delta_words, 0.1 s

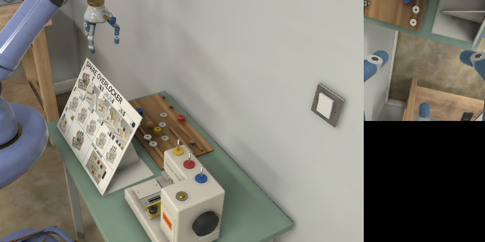R -277 740 1435, 0 100 -1, -96 0 -28, 110, tips 0 -63 147, 55 31 147, -54 31 147. Base. Camera 1037, 2 61 79, 100 -4 0

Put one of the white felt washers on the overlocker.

R right 0 tipaway 0 open 1t500500500i500500500m500500500 B504495500
